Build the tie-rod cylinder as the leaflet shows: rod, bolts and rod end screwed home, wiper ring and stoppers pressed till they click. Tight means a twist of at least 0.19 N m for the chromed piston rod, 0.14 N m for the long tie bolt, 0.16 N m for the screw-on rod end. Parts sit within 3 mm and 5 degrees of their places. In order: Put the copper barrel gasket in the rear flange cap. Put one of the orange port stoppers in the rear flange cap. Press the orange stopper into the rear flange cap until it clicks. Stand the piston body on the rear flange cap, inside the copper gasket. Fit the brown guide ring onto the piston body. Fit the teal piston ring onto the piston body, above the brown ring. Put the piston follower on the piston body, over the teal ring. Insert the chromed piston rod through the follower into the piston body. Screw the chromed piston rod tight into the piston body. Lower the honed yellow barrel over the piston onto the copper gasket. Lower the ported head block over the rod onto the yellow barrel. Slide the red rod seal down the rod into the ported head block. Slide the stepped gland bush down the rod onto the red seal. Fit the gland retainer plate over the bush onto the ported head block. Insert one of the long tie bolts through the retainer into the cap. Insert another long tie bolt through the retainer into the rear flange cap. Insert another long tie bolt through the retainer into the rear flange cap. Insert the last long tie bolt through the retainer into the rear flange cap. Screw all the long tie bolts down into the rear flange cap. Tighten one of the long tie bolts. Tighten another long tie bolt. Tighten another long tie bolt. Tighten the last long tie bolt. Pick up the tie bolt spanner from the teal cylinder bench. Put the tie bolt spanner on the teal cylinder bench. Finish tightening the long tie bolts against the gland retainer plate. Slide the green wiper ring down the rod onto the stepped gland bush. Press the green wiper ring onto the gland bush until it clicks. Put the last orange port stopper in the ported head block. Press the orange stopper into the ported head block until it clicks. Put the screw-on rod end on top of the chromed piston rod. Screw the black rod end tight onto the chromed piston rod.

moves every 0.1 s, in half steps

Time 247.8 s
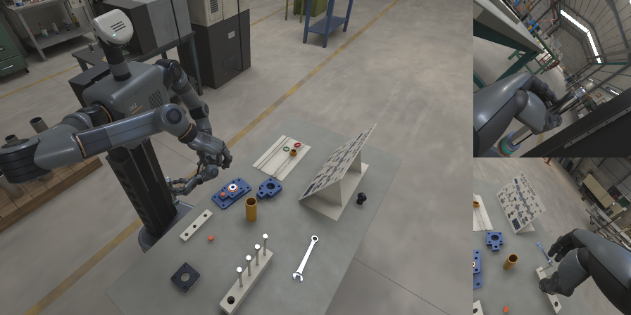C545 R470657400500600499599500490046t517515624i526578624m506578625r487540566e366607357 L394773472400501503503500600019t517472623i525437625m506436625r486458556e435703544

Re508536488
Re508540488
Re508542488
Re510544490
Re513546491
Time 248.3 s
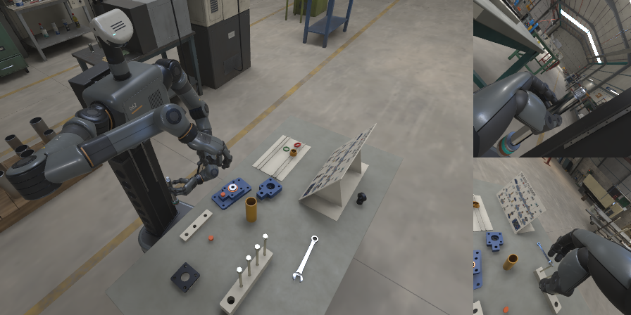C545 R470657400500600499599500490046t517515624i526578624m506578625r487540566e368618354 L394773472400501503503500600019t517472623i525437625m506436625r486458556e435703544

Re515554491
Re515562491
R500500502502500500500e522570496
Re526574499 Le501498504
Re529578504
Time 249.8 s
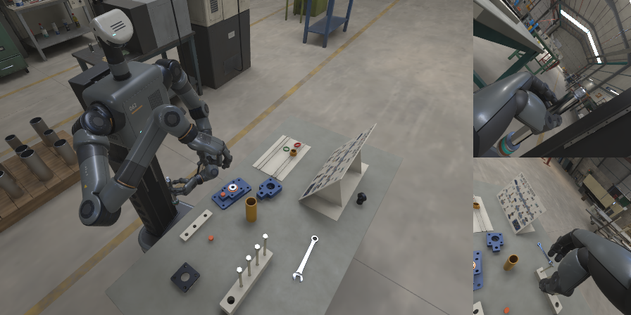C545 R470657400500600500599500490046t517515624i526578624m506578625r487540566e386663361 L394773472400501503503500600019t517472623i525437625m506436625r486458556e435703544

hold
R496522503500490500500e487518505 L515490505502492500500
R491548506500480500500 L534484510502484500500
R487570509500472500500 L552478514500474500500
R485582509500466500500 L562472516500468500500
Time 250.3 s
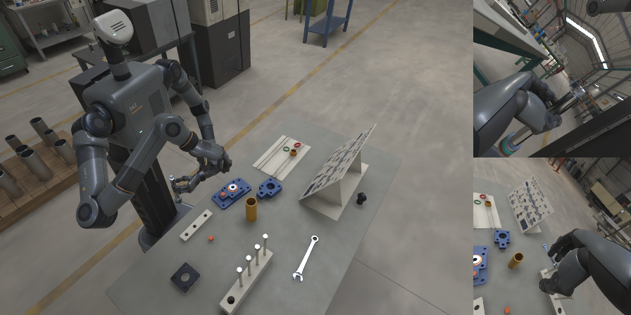C545 R469666401500600500600500503046t517515624i526578624m506578625r487540566e379669362 L401770474400501492492499600019t517472623i525437625m506436625r486458556e436701551

R483588509500462500500 L567470518502466500500
R483588509500462500500 L569466517500466500500
R485588509500464500500 L567460518500464500500
R485588509500464500500 L562452516500464500500e469470563
R484588511500464500500 L556440516500466500500e449470565
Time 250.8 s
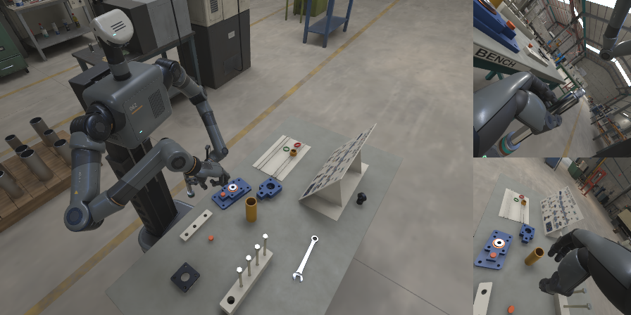C545 R465691403500600500593500538046t517515624i526578624m506578625r487540566e365677365 L419761477408503460460499592019t517472623i525437625m506436625r486458556e431693568

R483588509500464500500 L547430513500466500500e439468563
R483588509500462500500 L537422511500468500500e438462559
R483584509500464500500 L528414509500472502500e437460551
R487568507500472500500 L522410506498476502500e442458546
R491550504500478500500 L517410505498476500500e441458540
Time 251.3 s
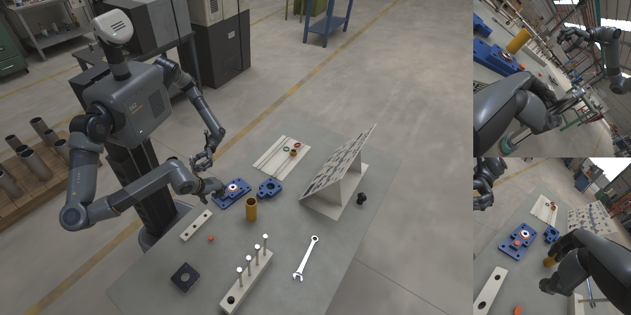C545 R461713406500600499576501565046t517515624i526578624m506578625r487540566e359680368 L430740480423503436436498577019t517472623i525437625m506436625r486458556e415682584

R494526503 L515410503498476500500e433460531
L517408503498478500500e434460525
R498500500500500500500 L519410502498478500500e450456524
L524414497498476502500e468454523
L538424485498478502500
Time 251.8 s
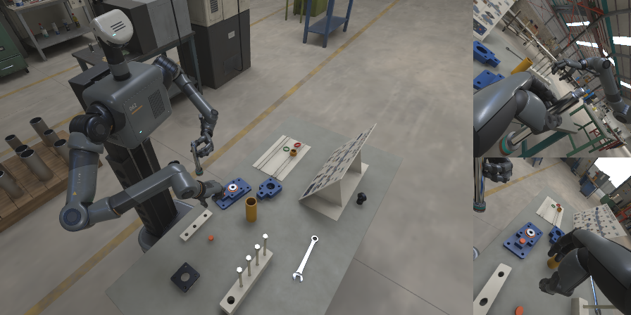C545 R460717406500600500572500569046t517515624i526578624m506578625r487540566e359680368 L436716480439503421421499561019t517472623i525437625m506436625r486458556e401669591

L552438472498482500500
L564458461498486500500
L568476454498488500500e533538481
L572484449500488500500e540544476
L571486447500488500500e557536477
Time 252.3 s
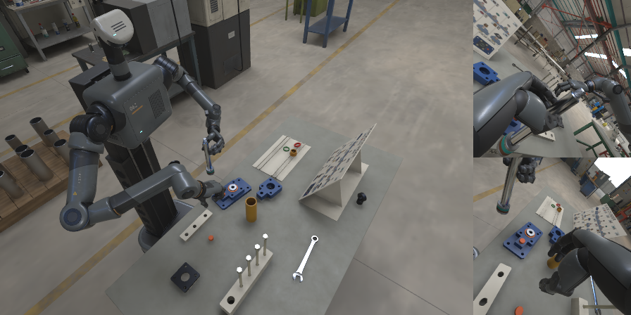C545 R460717406500600500572501569046t517515624i526578624m506578625r487540566e359680368 L454707469449503414414499551019t517472623i525437625m506436625r486458556e407674589

L571488447500490500500e569530476
L572492451500490500500e570524474
L571500456500490498500t504478493e566524471
L566508461500490498500e555524469
L552510472500492500500
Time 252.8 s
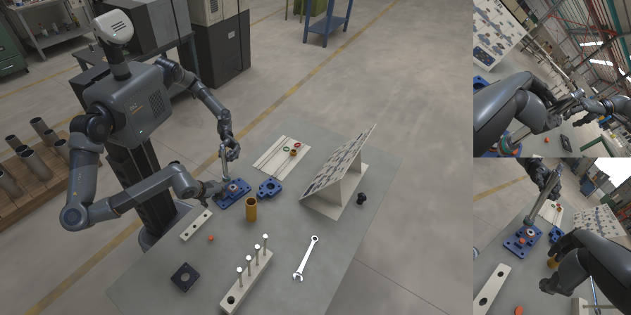C545 R460717406500600499572501569046t517515624i526578624m506578625r487540566e359680368 L474707457457502410410499543019t516472623i525437625m506436625r486458556e425682582

L535508481502494500500
L517506491
hold
hold
hold
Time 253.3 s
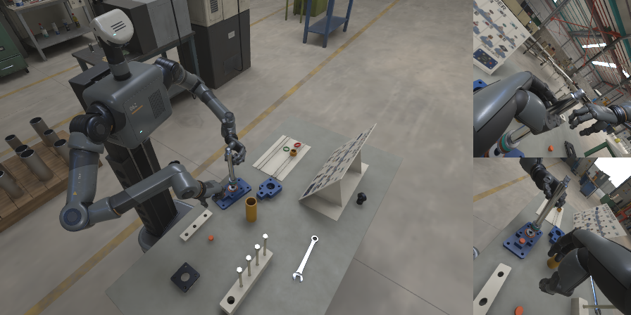C545 R460717406500600500572501569046t517515624i526578624m506578625r487540566e359680368 L479708454459503409409499541019t516472623i525437625m506436625r486458556e429684579

hold
L500496500
R498498502 L498494500
R496496503
Lt507479494
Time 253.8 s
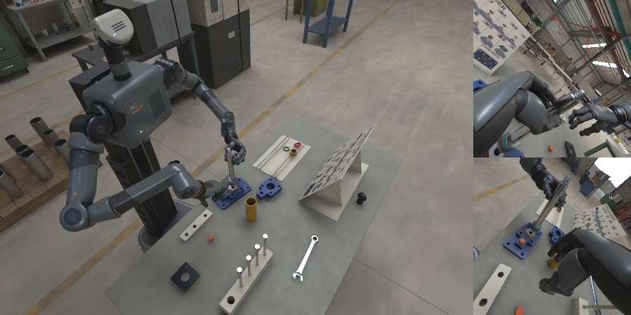C545 R460717406500600500572501569046t517515624i526578624m506578625r487540566e359680368 L479708454459503409409499541019t516472623i525437625m506436625r486458556e429683579

hold
hold
hold
hold
hold
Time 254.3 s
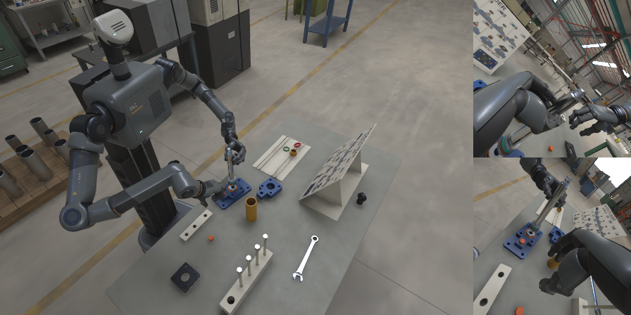C545 R460717406500600500572501569046t517515624i526578624m506578625r487540566e359680368 L479708454459503409409499541019t517472623i525437625m506436625r486458556e429683579

hold
hold
hold
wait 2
L500500500
L500506500
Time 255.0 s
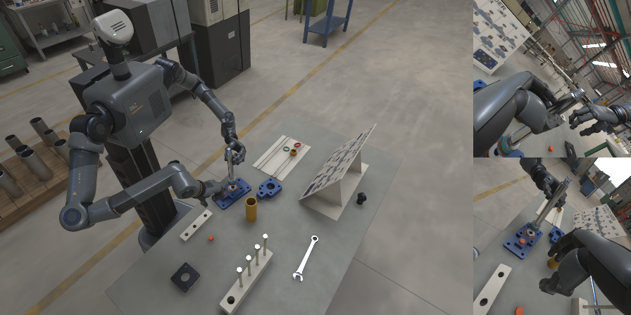C545 R460717406500600500572501569046t517515624i526578624m506578625r487540566e359680368 L479708454459503409409499541019t517472623i525437625m506436625r486458556e429684579

L500508500
L500508500
L498506500
R498500500 L498506500
L498506500
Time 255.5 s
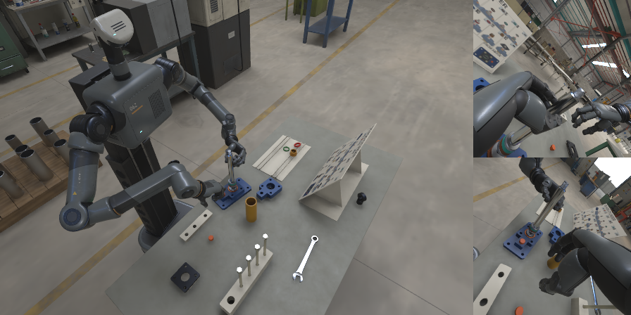C545 R460717406500600500572501569046t517515624i526578624m506578625r487540566e359680368 L479711454459503409409499541019t517472623i525437625m506436625r486458556e427686578

L498506500
L498506500
L498508500
L498508500
L498506502
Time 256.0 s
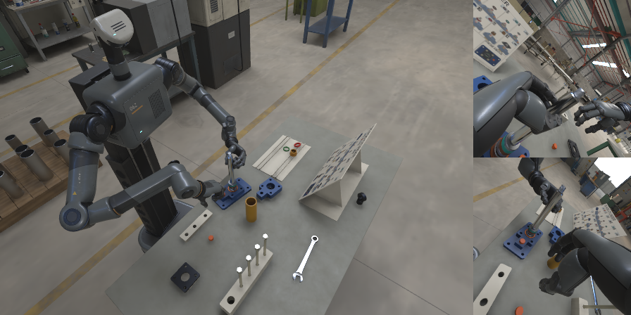C545 R460717406500600500572501569046t517515624i526578624m506578625r487540566e359680368 L479714454459503409409499541019t517472623i525437625m506436625r486458556e426688576

L500504502
L500502500
L498502500
L498502500
hold
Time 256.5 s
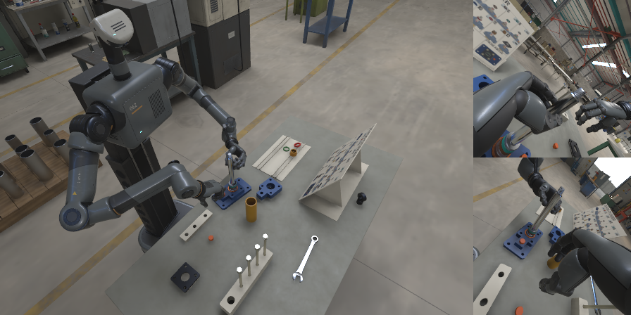C545 R460717406500600500572501569046t517515624i526578624m506578625r487540566e359680368 L479716454459503409409499541019t518472623i525437625m506436625r486458556e425689575

hold
R503490504500490500500 Lt504479493m500508496
R504480509500480500500
R507470513500472500500
R507466515500466500500
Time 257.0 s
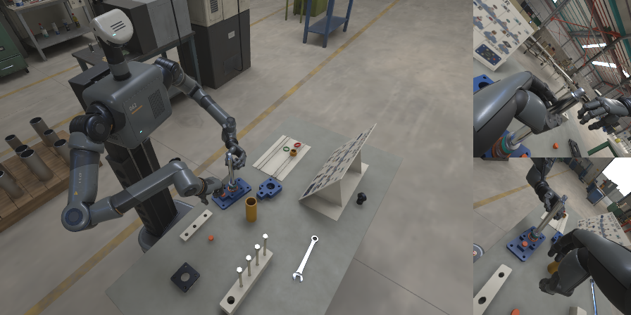C545 R461713408500600499563501578046t517515624i526578624m506578625r487540566e363678367 L479716454459503409409499541019t517472623i525437625m506436625r486458556e425689575

R509464517502464500500
R509464517502464502500
R509462517500464502500
R507464517500464500500
R507464517500464500500
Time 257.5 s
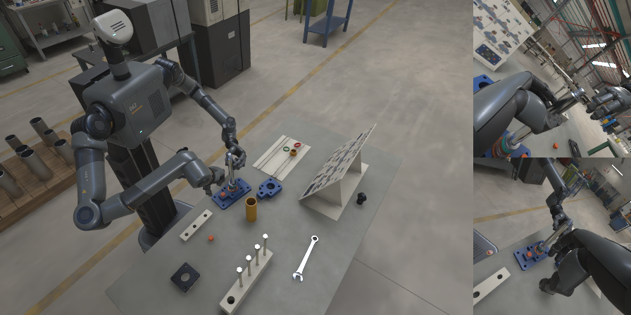C545 R463703412500600500533500595046t517515624i526578624m506578625r487540566e375674365 L479716454459503409409499541019t518472623i525437625m506436625r486458556e425689575

R507464517500464500500
R509468517500464500500
R510470518500464500500
R510472522500464502500
R511476524500464502500
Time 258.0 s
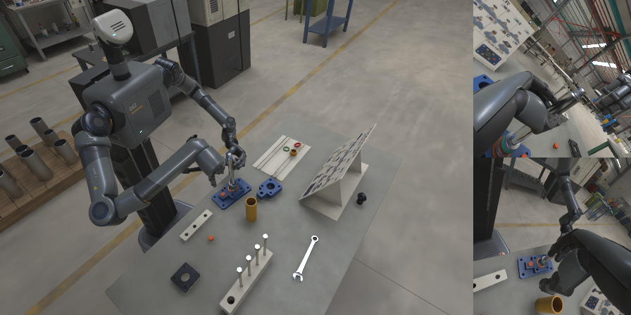C545 R465695417500600500498500600046t517515624i526578624m506578625r487540566e389671366 L479716454459503409409499541019t518472623i525436625m506436625r486458556e425689575

R511482524500464500500
R511484526500464500500
R512488528500464500500e552478514
R512490530500464500500e551464509 Lt503479493m500508497
R512494532500464500500e549464511
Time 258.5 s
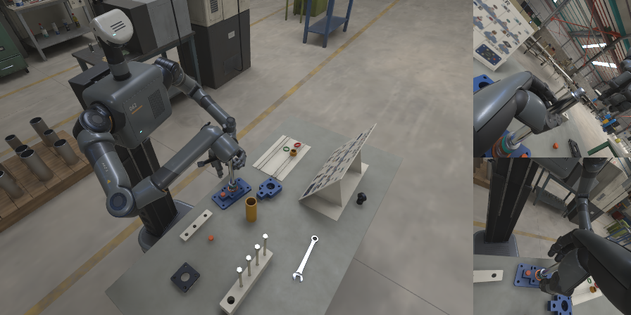C545 R468691425500600500464500593046t517515624i526578624m506578625r487540566e403665370 L479716454459503409409499541019t518472623i525436625m506436625r486458556e425689575

R513496534500464500500e550462515
R515500536500464500500e550462519
R515502538500464500500e549462523
R515504538500464500500e548462525
R515504536500464500500e547464530
